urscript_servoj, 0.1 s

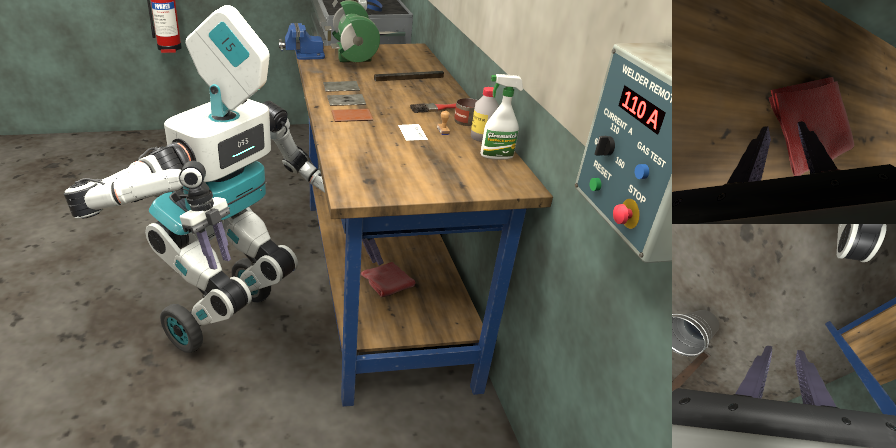R joints 127 80 -107 124 -84 92 -136, 396 -351 766, 26 0 -97, 0 100 0, 39. L joints -13 32 0 79 37 -37 -124, 405 459 293, 50 3 -87, 78 -44 44, 46. Torso joints 82. Camera 1449 -1193 1763, -51 66 -55, 79 61 1
servoj([2.2134, 1.4016, -1.8639, 2.1708, -1.4697, 1.6049, -2.3790]) # right
rq_move(177) # right
servoj([-0.2349, 0.5663, 0.0049, 1.3736, 0.6518, -0.6498, -2.1665]) # left
rq_move(163) # left
set_torso([0.082])

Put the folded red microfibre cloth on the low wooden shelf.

servoj([-0.2915, 0.5618, 0.0367, 1.5535, 0.5060, -0.7992, -2.0366]) # left
rq_move(157) # left
